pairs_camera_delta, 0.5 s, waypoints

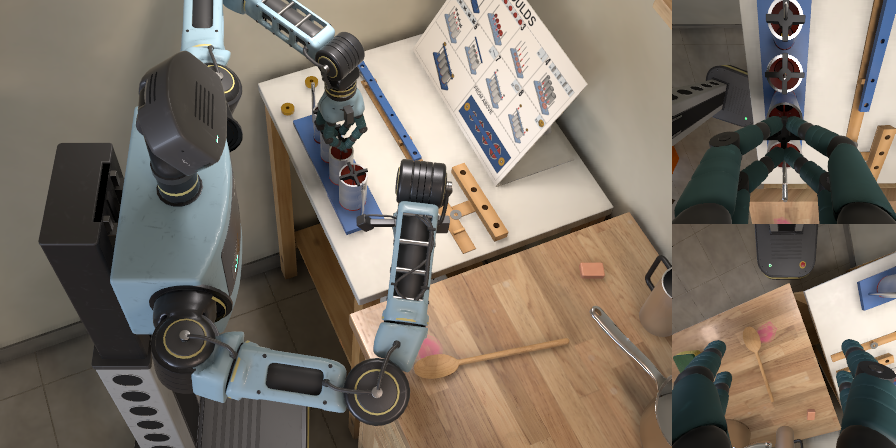R 123 58 1475, 0 53 85, -1 -85 53, 112, tips 19 -66 131, 19 66 131, -19 66 131, -19 -66 131. L 11 -172 1753, 2 57 82, 93 -31 19, 1, tips 18 9 131, 19 -9 130, -19 -6 131, -19 6 130. Base. Camera 1550, 0 -53 -85

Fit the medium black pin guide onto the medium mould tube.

R: position x=+0 y=+0 z=+0 rotation rx=+0.1 ry=+0.0 rz=+0.0 | L: position x=+1 y=+18 z=+28 rotation rx=+0.0 ry=+0.0 rz=-0.1 grip=-1 thumb thumb_x=+0 thumb_y=-6 thumb_z=-2 index index_x=+0 index_y=+11 index_z=-5 middle middle_x=+0 middle_y=+8 middle_z=-4 ring ring_x=+0 ring_y=-8 ring_z=-3 | base forward=+0 left=+0 turn_left=+0.0
